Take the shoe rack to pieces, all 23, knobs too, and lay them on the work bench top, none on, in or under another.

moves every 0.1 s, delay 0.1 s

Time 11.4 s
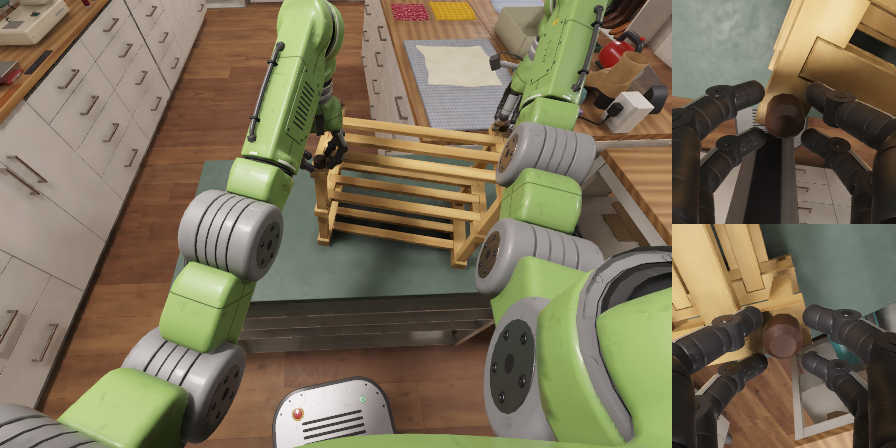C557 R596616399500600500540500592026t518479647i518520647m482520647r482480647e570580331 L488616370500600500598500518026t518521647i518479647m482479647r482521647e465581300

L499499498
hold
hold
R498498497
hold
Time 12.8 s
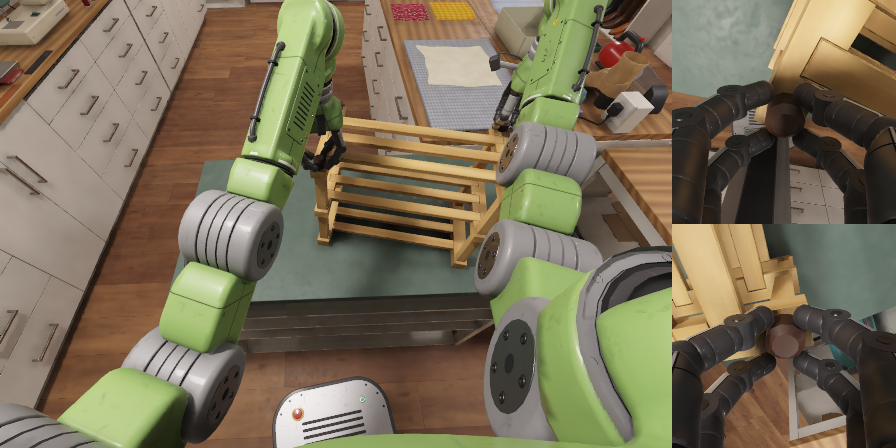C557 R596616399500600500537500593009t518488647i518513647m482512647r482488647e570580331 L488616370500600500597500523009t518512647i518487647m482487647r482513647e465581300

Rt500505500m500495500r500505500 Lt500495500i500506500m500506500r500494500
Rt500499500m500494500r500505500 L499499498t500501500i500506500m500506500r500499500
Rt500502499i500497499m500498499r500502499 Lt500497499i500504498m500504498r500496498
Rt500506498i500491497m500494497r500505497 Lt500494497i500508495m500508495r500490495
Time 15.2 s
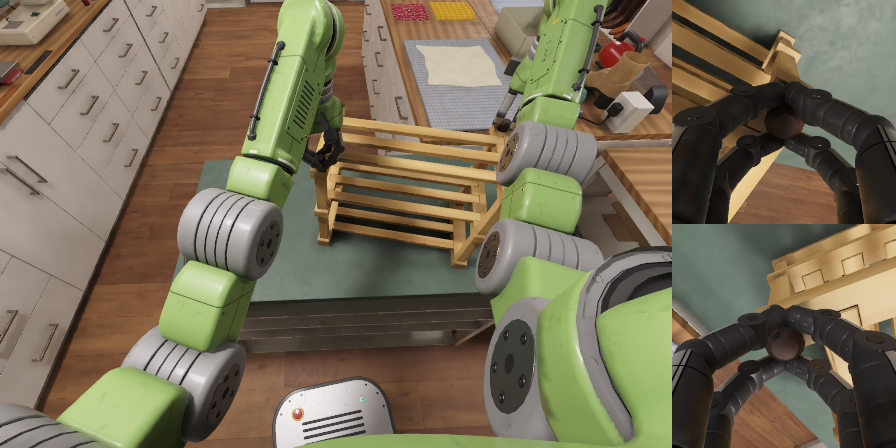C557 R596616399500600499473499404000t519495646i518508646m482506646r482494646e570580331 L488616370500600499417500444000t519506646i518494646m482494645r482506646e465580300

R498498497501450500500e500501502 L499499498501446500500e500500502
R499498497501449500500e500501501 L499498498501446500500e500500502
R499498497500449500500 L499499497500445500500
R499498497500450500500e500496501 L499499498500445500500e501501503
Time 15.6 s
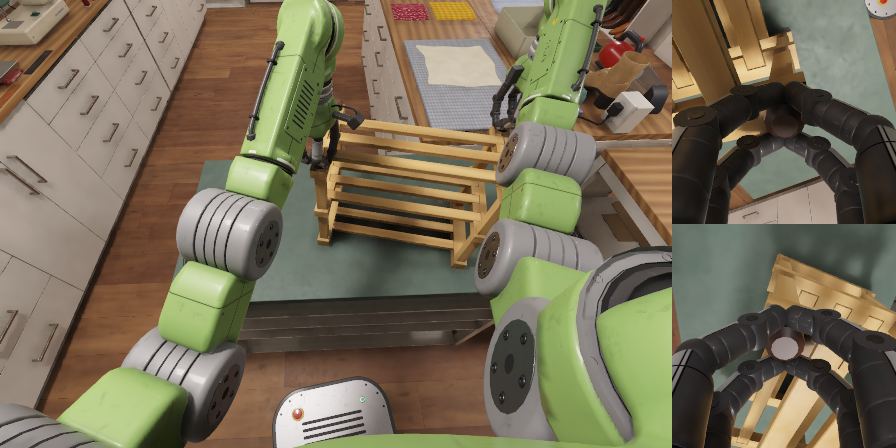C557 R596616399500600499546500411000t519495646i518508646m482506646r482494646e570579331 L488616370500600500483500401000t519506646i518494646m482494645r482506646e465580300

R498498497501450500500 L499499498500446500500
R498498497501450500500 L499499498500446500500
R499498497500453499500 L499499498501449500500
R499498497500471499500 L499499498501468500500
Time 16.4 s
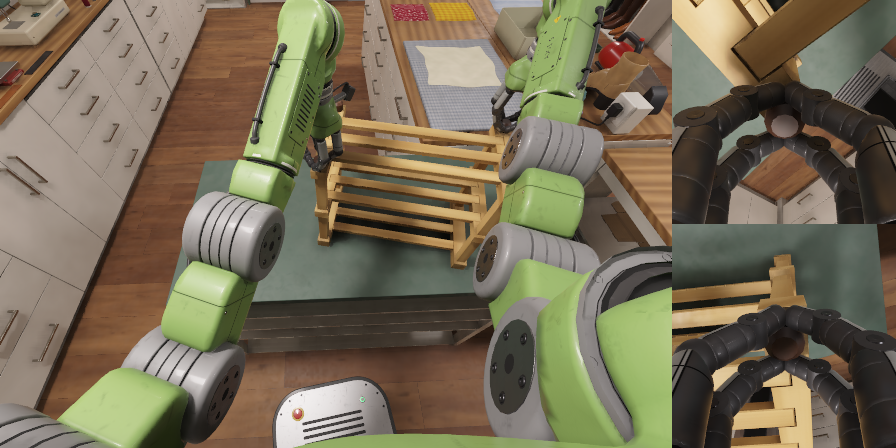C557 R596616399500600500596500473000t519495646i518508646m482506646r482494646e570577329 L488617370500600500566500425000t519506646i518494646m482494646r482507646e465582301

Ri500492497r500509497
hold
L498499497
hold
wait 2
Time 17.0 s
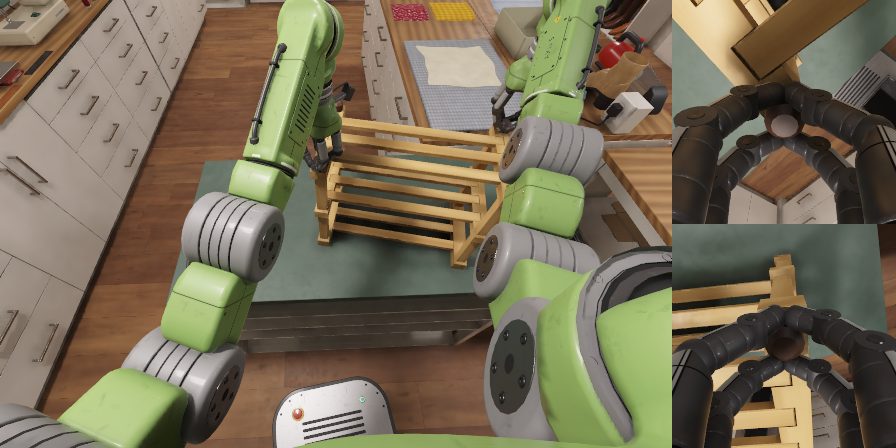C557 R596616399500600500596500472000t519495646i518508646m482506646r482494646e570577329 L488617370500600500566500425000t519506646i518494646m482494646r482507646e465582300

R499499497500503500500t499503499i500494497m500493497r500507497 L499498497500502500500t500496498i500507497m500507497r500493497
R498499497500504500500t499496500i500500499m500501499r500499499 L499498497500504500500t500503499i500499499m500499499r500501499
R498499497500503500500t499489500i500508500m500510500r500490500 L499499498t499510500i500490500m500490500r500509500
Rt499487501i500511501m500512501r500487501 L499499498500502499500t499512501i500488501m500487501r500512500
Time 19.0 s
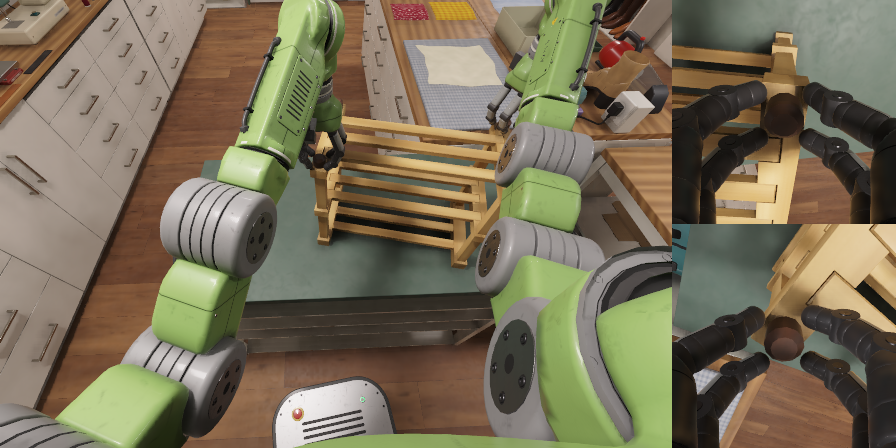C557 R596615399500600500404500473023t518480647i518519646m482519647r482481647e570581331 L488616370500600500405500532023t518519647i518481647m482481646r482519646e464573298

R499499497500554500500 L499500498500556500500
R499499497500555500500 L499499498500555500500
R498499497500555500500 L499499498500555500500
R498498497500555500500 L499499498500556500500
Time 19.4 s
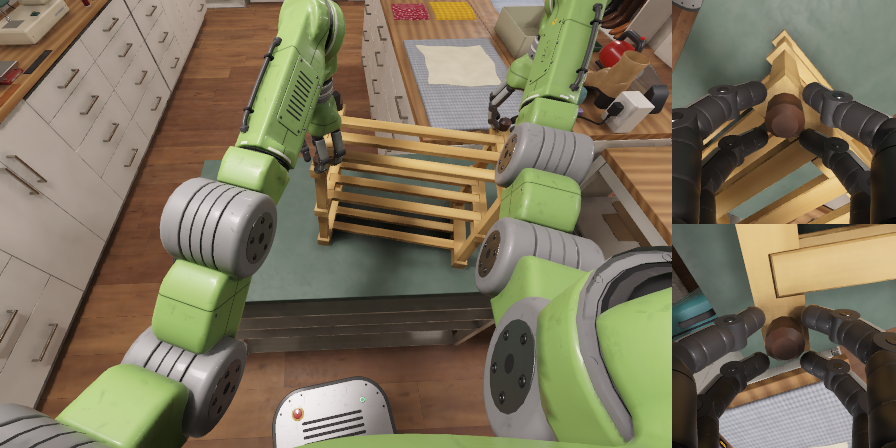C557 R596616399500600500414500551023t518480647i518519646m482519647r482481647e570581331 L488616370500600500459500591023t518519647i518481647m482481646r482519646e464573298

R499498497500554500500 L499499498500556500500
R499498497501555500500 L498499498500555500500
R499499497501555500500 L498500498500555500500
R498499497500555500500 L499500498500556500500
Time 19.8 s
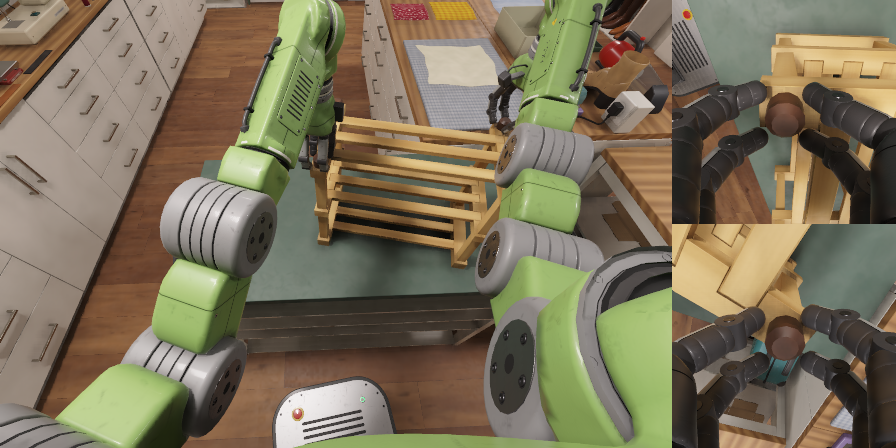C557 R596616399500600500477500597023t518480647i518519646m482519647r482481647e570581331 L488616370499600500539500592023t518519647i518481647m482481646r482519646e464573298

R498498498500555500500 L499499498500556499500
R499498498500555500500 L499499498500556499500
R499498497500555500500 L499499498501555500500
R499498497501554500500 L499499498501555500500
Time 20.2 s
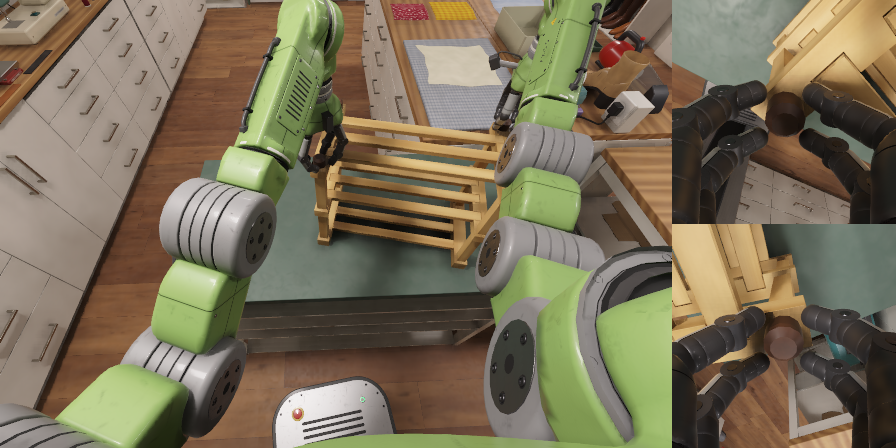C557 R596615399500600499555500584023t518480647i518519646m482519647r482481647e570580331 L488616370500600500594500535023t518519647i518481647m482481646r482519646e464573298

R498499497501554500500 L499499498500556500500
R498499497500551500500e499490498 L499499498500552500500e502510507
R498499497500533500500 L499499499500533500500
hold
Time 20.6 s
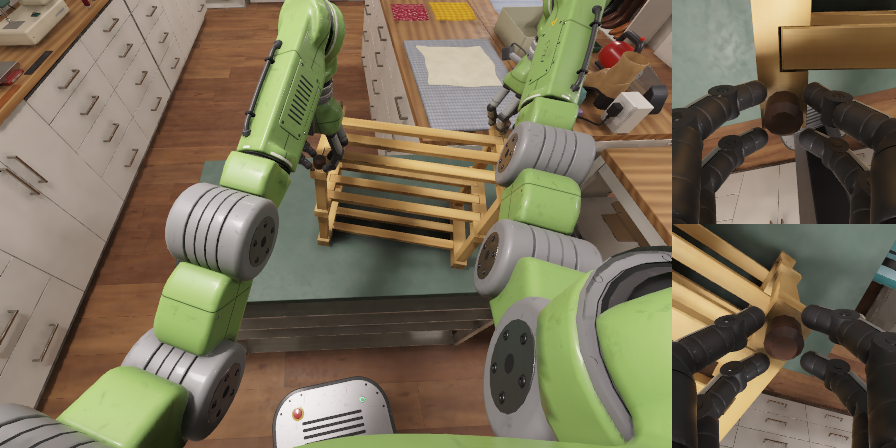C557 R596617399500600500595500531023t518480647i518519646m482519647r482481647e570580330 L488617370500600500595500467023t518519647i518481647m482481646r482519646e465577299

R499499497500502500500
L499499498
hold
Rt500503500i500497500m500497500r500503500e499498499 Lt500497500i500503500m500502500r500498500
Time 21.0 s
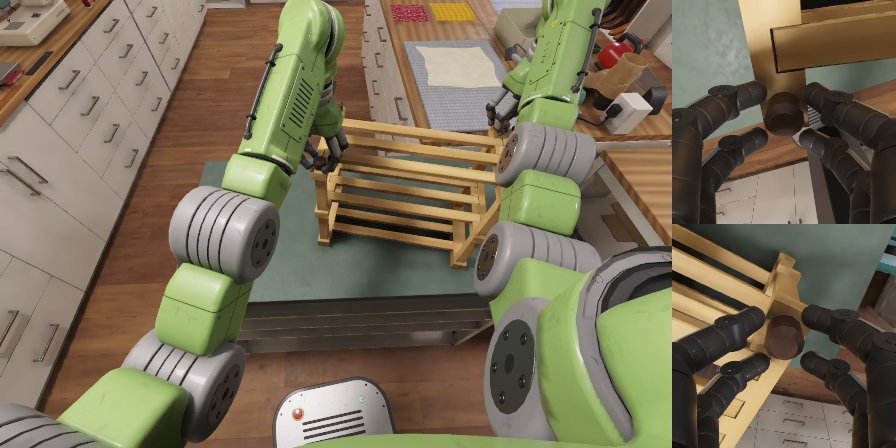C557 R596617399500600500596500530023t518481647i518519646m482519647r482481647e570580330 L488617370500600500594500466022t518519647i518481647m482481646r482519646e465577299

R499499497501498500500t500505500i500495500m500495500r500505500 L499499498500498500500t500495500i500505500m500505500r500495500
R499499497500496500500t500505500m500495500r500506500 L499499498500496500500t500495500i500505500
R498499498500497500500t500505500i500495500m500495500r500506500 Lt500495500i500505500m500505500r500495500
R498498498t500505500i500495500m500495500r500506500 Lt500495500i500505500m500505500r500495500
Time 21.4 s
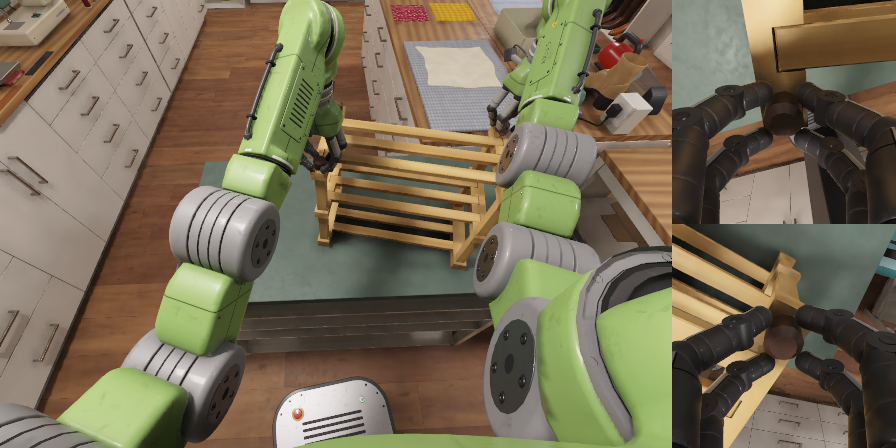C557 R596617399500600500594500533012t518486647i518515647m482514647r482487647e570580330 L488617370500600500595500470012t518513647i518486647m482486647r482515646e465577299

Rt500505500i500495500m500495500r500506500 Lt500495500i500505500m500505500r500495500
Rt500505500i500495500m500495500r500506500 Lt500495500i500505500m500505500r500495500
Rt500500499i500499500m500495500r500506500 Lt500500499i500503500m500505500r500495500
Rt500501499i500498499m500498499r500503499 Li500500499m500501500r500495500
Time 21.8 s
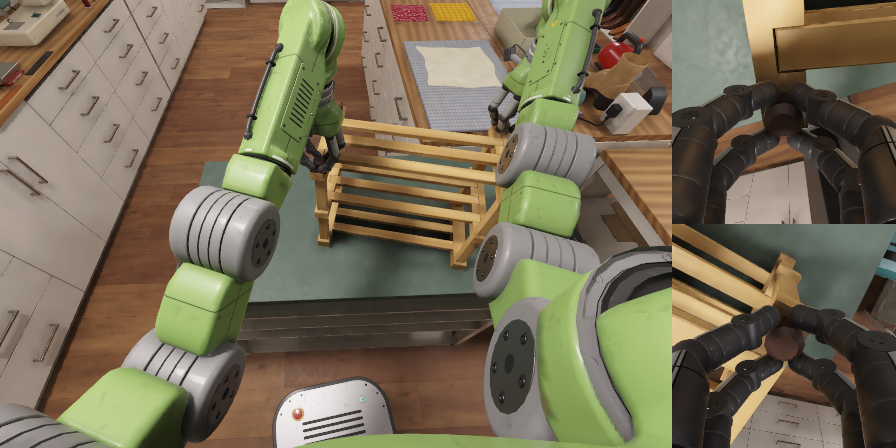C557 R596617399500600500594500533005t518490647i518511647m482509647r482492648e570580330 L488617370500600500595500470004t518510647i518490647m482490647r482510647e465577299

Rt500505498i500493497m500494497r500506497 Lt500495498i500506498m500504498r500496498
R499498498500496500500t500508497i500489495m500491495r500509495 L499499498500496500500t500490497i500510496m500509496r500493496
R499498498500477500500i500490496r500509495 L499499498500478500500i500511496m500509496
R499498497500457500500 L498499498500458500500r500493496
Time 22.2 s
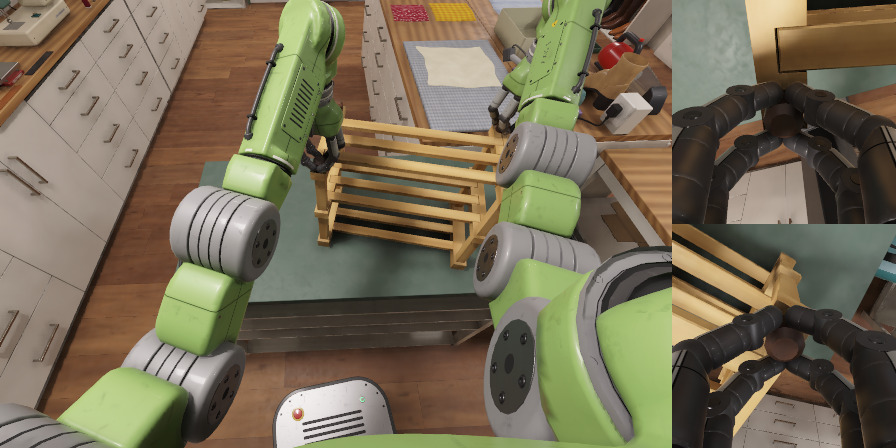C557 R596617399500600500589500546000t519493646i518508646m482507646r482494646e570579330 L488617370500600500598500482000t519507646i518493646m482493646r482507646e465578299

R499497497501447500500i500492497m500492497r500509496 L498499497501448500500i500509496m500509496r500492496
R499497497501445499500t500506498i500490496m500491496r500511495 L499499497501446500500t500493497i500510495m500510495r500491496
R499497497500444499500t500507497i500489495m500489495r500512494e499496500 L499499498500446500500t500492497i500511495m500511495r500490496e501503504
R498498497500444500500r500513494e500499503 L499499498500446500500t500492496i500512494r500489495e500498503
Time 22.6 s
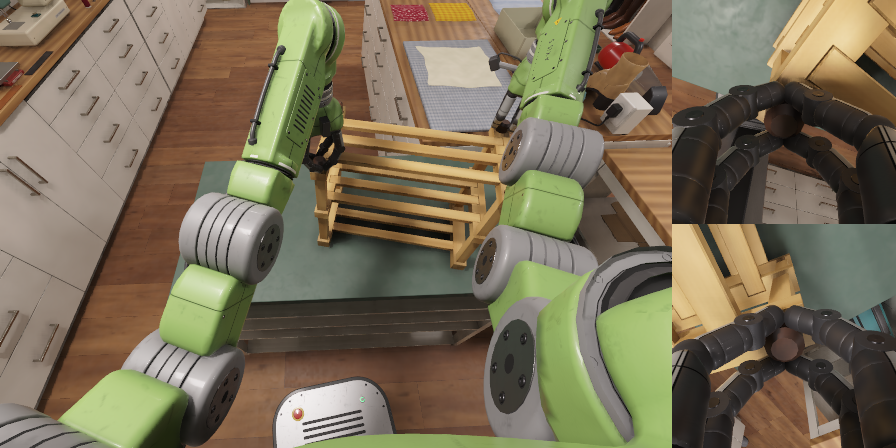C557 R596617399500600500529500596000t519494645i518508646m482507645r482494646e569577329 L488618370500600500583500556000t519506646i518494646m482493646r482507645e465581300

R498498497500445500500t499507497i500488495m500489495e501501502 L499498498500446500500m500511495e500498502
R499498497500445500500e500502502 L499499498500446500500e500499502
R499498498500444500500e501502503 L499499498500446500500e500499503
R499498498500444500500 L499498498500446500500i500511495
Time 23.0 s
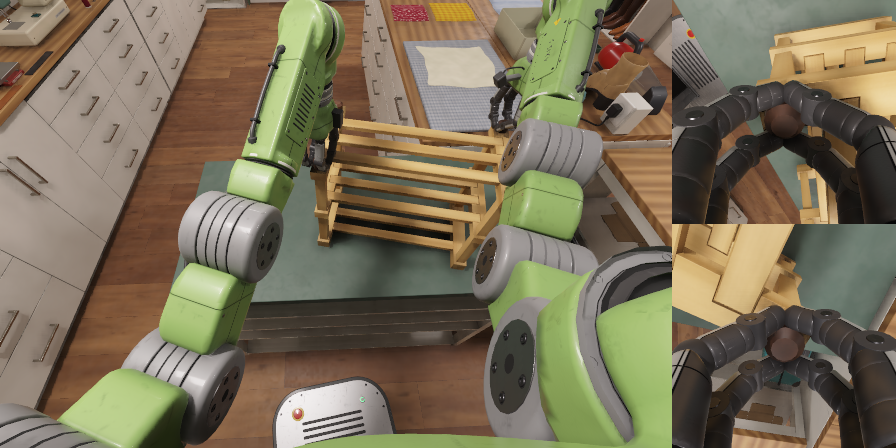C557 R596617399500600500442500581000t519494645i518508646m482507645r482494646e570577329 L488617370500600500508500600000t519506645i518494645m482494645r482506645e465580300

R499498497500445500500e500496502 L499498498500446500500m500511495e501500503
R499498497500445499500e500499502 L498499498501446500500e500498502
R499498497501444499500e500502502 L498499498500445500500e500498502
R498498497501444500500e500503501 L499499497500445500500e501499503
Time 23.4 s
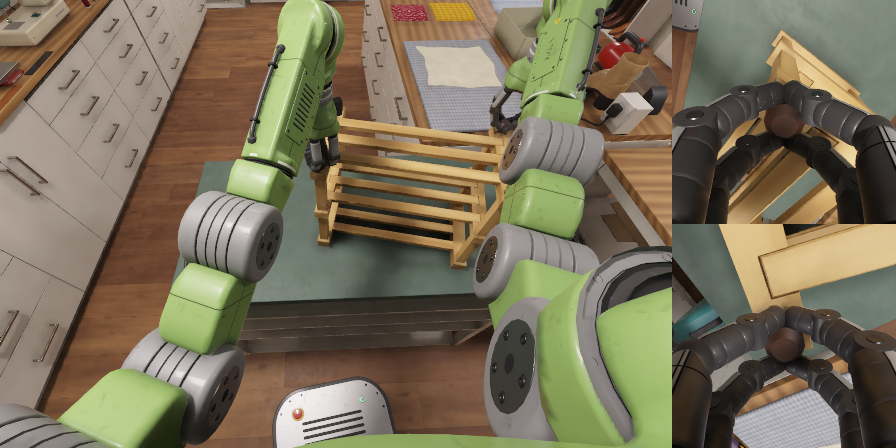C557 R596617399500600500403500524000t519495645i518507646m482507645r482494646e570577329 L488617370500600500442500581000t519506645i518494645m482493645r482506645e465581300

R498498497500445500500e501501503 L499499498500446500500e501499503
R499498497500445500500 L499499498500446500500
R499498497500444500500e500496501 L499499498500446500500e501501503
R499498497500444499500e500500502 L498499497500446500500e500498502
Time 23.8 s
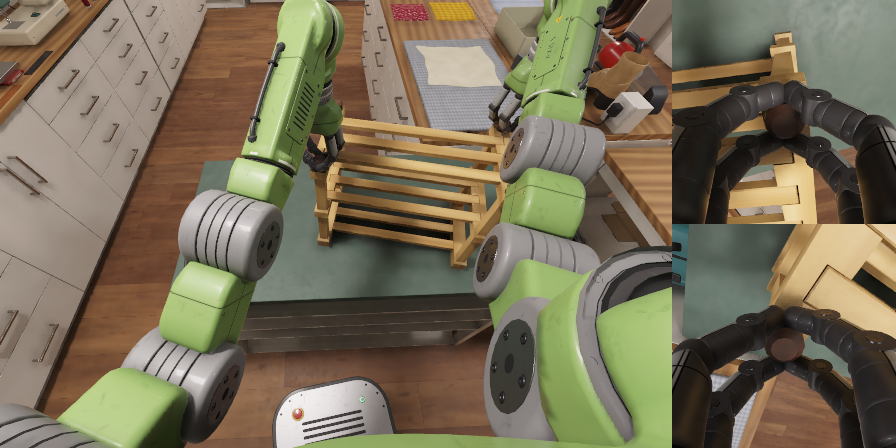C557 R596617399499600500416499445000t519494645i518507646m482507645r482494646e570576329 L488617370500600500401500515000t519505645i518494645m482494645r482506645e465581300

R498498497501445499500e500502502 L499499497500446500500e500498502
R498498497501445500500e500502501 L498499498500446500500e500500503
R499498497500444500500e501501502 L499499498500446500500e500500503
R499498497500444500500e502500503 L499499498500445500500e500500502
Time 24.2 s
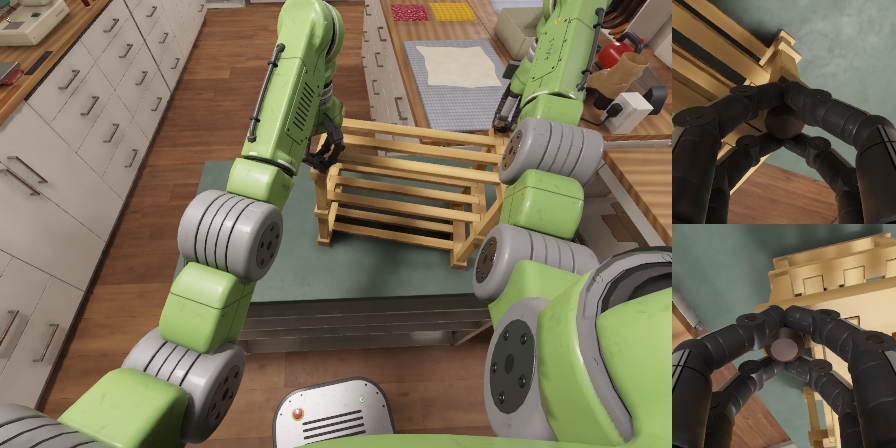C557 R596617399500600500493500400000t519494645i518507646m482507645r482494646e570577329 L488617370500600500426500432000t519505645i518494645m482494645r482506645e465580300

R499498498500444500500e501499502 L499499498500445500500e500500502
R498498497501445500500e501499503 L499499497500446500500e500501502
R498498497501445500500e499500501 L498499497501446500500e500502502
R498498497500445500500e499500501 L499499497501446500500e500501502
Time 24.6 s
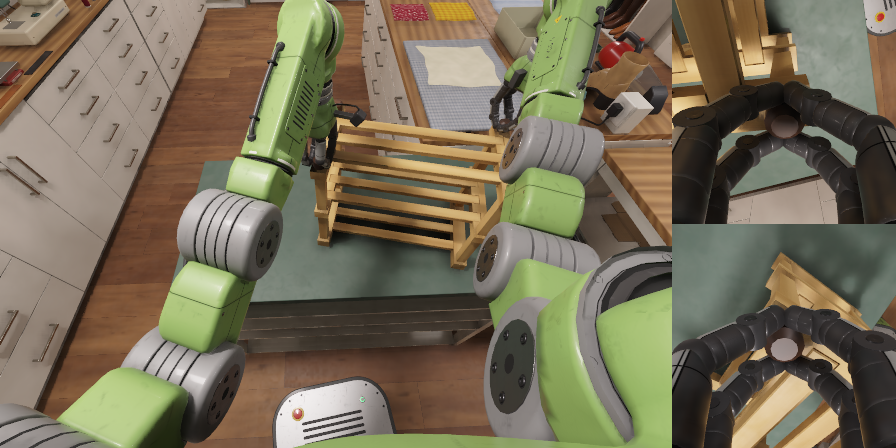C557 R596617399500600500559500420000t519494645i518507646m482507645r482494646e570577329 L488617369500600500487500401000t519505645i518494645m482494645r482506645e465580300

R499498497500444499500 L499499498500446500500
R499498497500448500500 L499499498500450500500
R499498497500467500500 L499499498500468500500
hold
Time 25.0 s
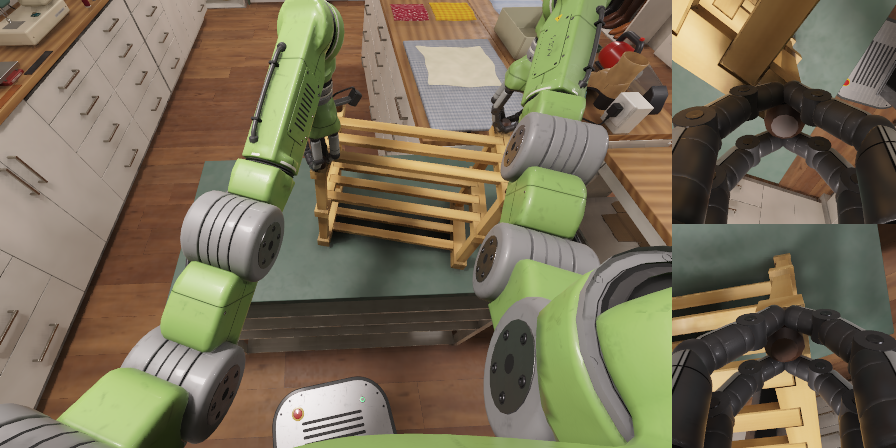C557 R596617399500600499597500476000t519494645i518507646m482507645r482494646e569574329 L488617370500600500551500414000t519505645i518494645m482494645r482506645e465582301

R499498497501498500500 Lt499494498i500509496m500509496r500491496
Lt499495498i500507497m500507497r500493497
hold
Ri500489495m500489495e499487501
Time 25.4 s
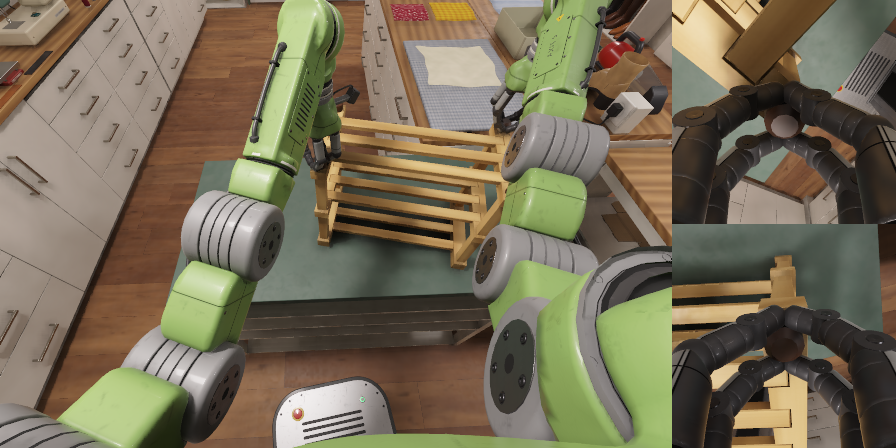C557 R596617399500600500597500477000t519494645i518507646m482507645r482494646e569575328 L488617370500600500552500415000t519505646i518494646m482493646r482506645e465582301

R498498498500502500500t499502498i500494497m500494497r500507496 L498499497501502500500t499500499i500503498m500503498r500498498
R498498498500504500500t499493500i500504500m500505500r500496499 L498499497501504500500t499508500i500494500m500494500r500506500
Rt499488501i500511501m500512501r500488500 Lt499513501i500488501m500489501r500511501
R499498497500502500500t500488502i500512502m500513502r500487501 L499499498t499512501i500487501m500488501r500512501
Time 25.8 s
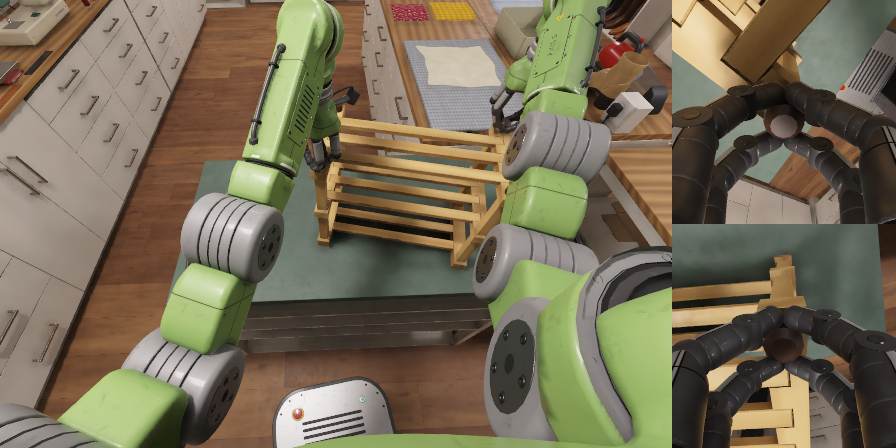C557 R596616399500600500597500474012t518485646i518513646m482514646r482487646e569574329 L488617370500600500549500413013t518515646i518486646m482486646r482514646e465582300

Rt500491501i500511501m500510501r500488501 Lt500507501i500489501m500490501r500509501
R499499498500504500500t500497500i500504500m500504500r500495500 L499499499500504500500t500502500i500496500m500496500r500504500
R499499498500522500500r500499500e500496501 L499499499500522500500m500499500e501500503
R499499498500542500500t500501500i500499500m500499500r500501500 L499499498500542500500i500501500m500501500
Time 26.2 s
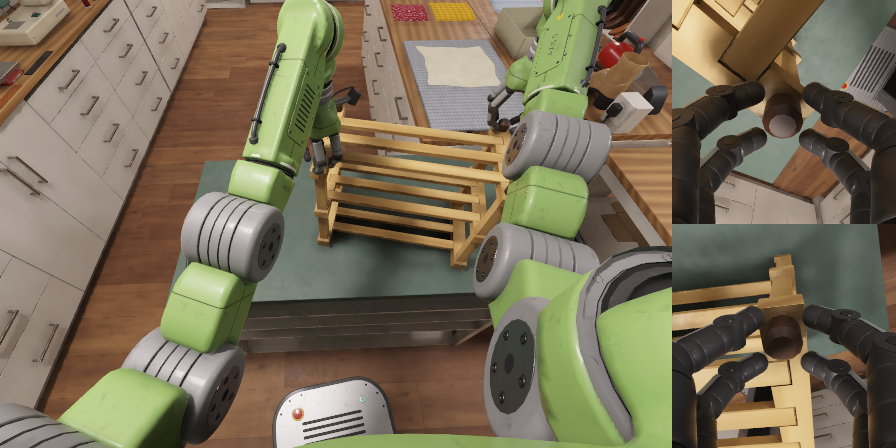C557 R596617399500600500588500453023t518480646i518520647m482520646r482480646e569574329 L488617370500600500529500404023t518519646i518480646m482480646r482519646e465582301

R498499497500552500500 L499499498500552500500
R498499497500555500500 L499500498500554500500i500501500
R499499498500555500500 L499499498500554500500
R499499498500555500500 L499499498500554500500
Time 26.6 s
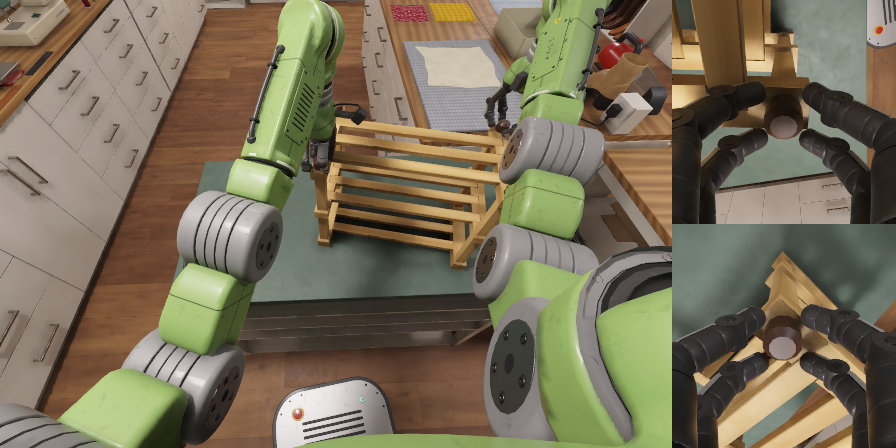C557 R596617399500600500537500407022t518481647i518519647m482519647r482481646e570578330 L488617370500600500461500408023t518519646i518481646m482481646r482520646e465579299

R499499498500554500500e500505503 L499498498500553500500e500497502
R499499497500554500500 L499499498500553500500
R498499497500555500500e501502502 L499500498499554500500e501500504
R499498497500555500500e500499501 L499499498500554500500e501501504
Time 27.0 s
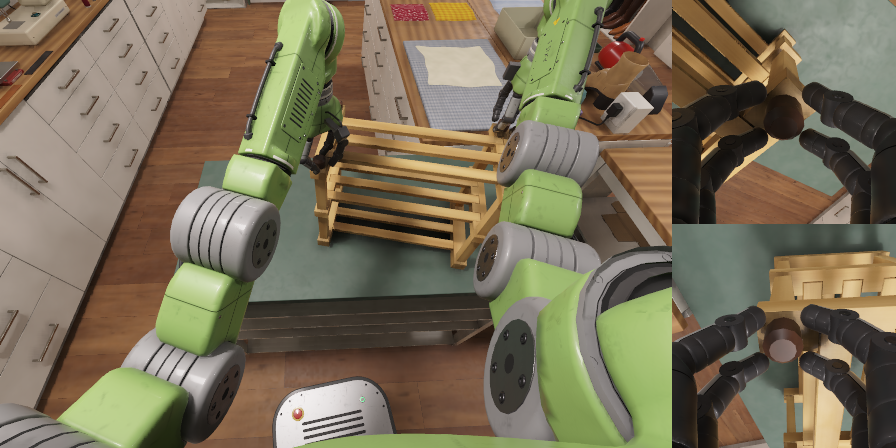C557 R596616399500600500458500409022t518481647i518519647m482519647r482481646e570579330 L488616370500600500407500463022t518519646i518481646m482481646r482520646e465577299

R498498498500554500500e501498501 L499499498500554500500e501501503
R499498498500554500500 L498499498500554500500
R499499497500555500500e501502503 L499499498500554500500e501500503
R499499497500555501500e500499501 L499499498500554500500e501503503
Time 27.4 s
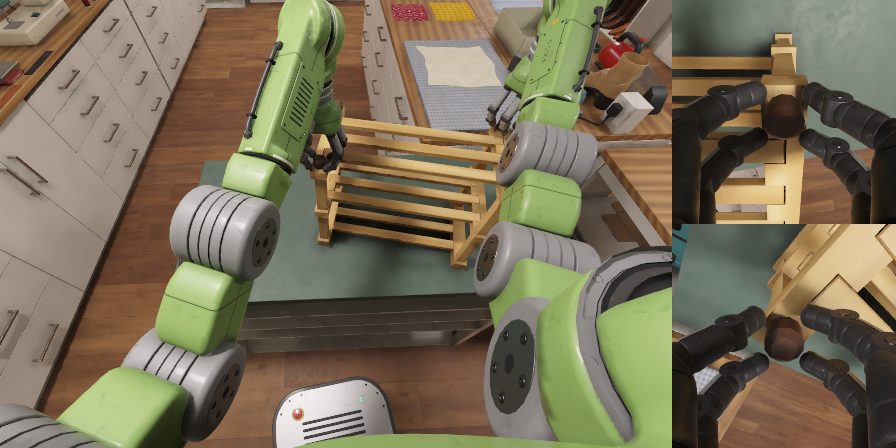C557 R596616399500600500406500467022t518481647i518519647m482519647r482481646e570579330 L488616370500600500408500540022t518519646i518481646m482481646r482520646e465577299

R499499497500554500500 L499500498500554500500
R499498498500555500500 L499499498500554500500
R498499497500555500500 L499499498500554500500
R498498497500554501500 L499499498500554500500
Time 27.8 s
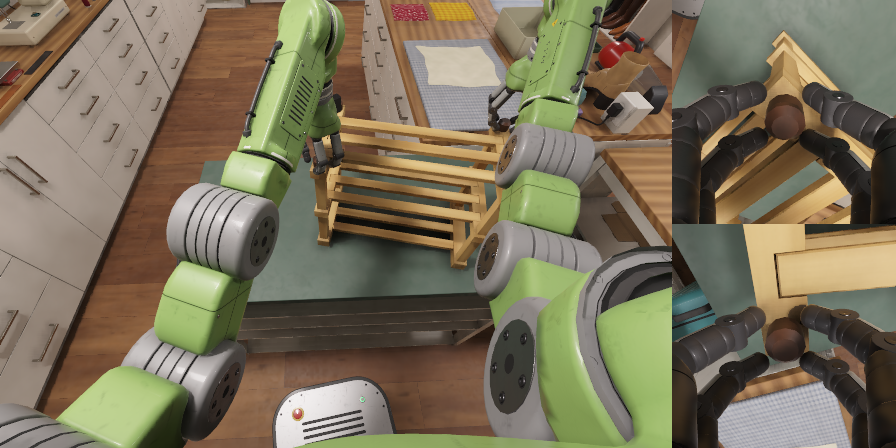C557 R596616399500600500411500545022t518481647i518519647m482519647r482481646e570581331 L488616370500600500465500594022t518519646i518481646m482481646r482520646e465574298

R498499498500554501500 L499499498500554500500
R499498498500554500500 L499499498500554499500
R499499497500555500500 L499499498500554499500
R498498497500555500500 L499499499501554500500
